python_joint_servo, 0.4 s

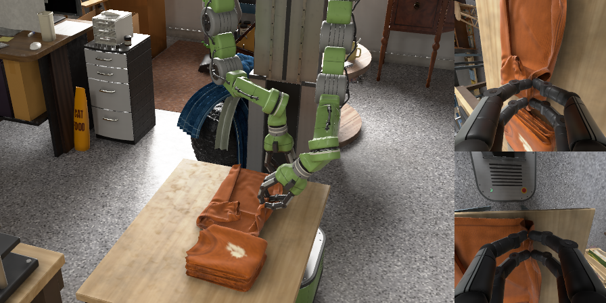R joints -49 -7 12 91 150 109 104, 303 96 48, 0 14 -99, -1 99 14, 0, tips 18 -9 144, 18 5 142, -18 8 143, -18 -7 143. L joints 8 13 14 61 74 -114 -57, 530 107 91, 0 -60 -80, -4 80 -60, 0, tips 19 10 145, 18 -4 142, -18 -9 145, -18 6 144. Torso joints 827. Base. Camera 1818 423 1024, -82 -28 -50, -33 94 1
right.servo_j([-0.863, -0.116, 0.210, 1.580, 2.617, 1.903, 1.814])
right.gripper.move(0.000)
right.move_thumb(0.018, -0.009, 0.144)
right.move_index(0.018, 0.005, 0.142)
right.move_middle(-0.018, 0.008, 0.143)
right.move_ring(-0.018, -0.007, 0.143)
left.servo_j([0.132, 0.228, 0.253, 1.064, 1.296, -1.992, -0.994])
left.gripper.move(0.000)
left.move_thumb(0.019, 0.010, 0.145)
left.move_index(0.018, -0.004, 0.142)
left.move_middle(-0.018, -0.009, 0.145)
left.move_ring(-0.018, 0.006, 0.144)
torso.move(0.827)
base.move(0.000, 0.000, 0.000)

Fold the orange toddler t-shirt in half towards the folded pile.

right.servo_j([-0.782, -0.198, 0.214, 1.657, 2.674, 1.871, 1.736])
right.move_thumb(0.018, 0.011, 0.133)
right.move_index(0.018, -0.021, 0.126)
right.move_middle(-0.018, -0.021, 0.125)
right.move_ring(-0.018, 0.022, 0.125)
left.servo_j([-0.040, 0.218, 0.253, 1.116, 1.102, -1.901, -1.030])
left.move_thumb(0.019, -0.013, 0.132)
left.move_index(0.018, 0.022, 0.126)
left.move_middle(-0.018, 0.023, 0.125)
left.move_ring(-0.018, -0.024, 0.125)
